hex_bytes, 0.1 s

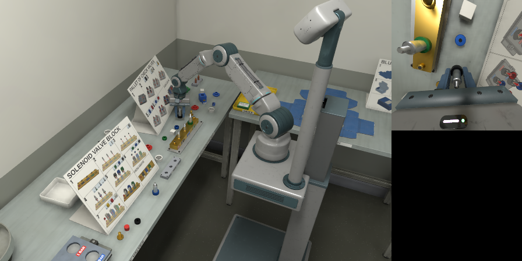R -74 1104 1620, 0 100 1, -100 0 2, 29. Base. Camera 1148, 1 60 80, 100 -1 0

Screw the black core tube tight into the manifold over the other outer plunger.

8C08047367F97F66B0D91800800800
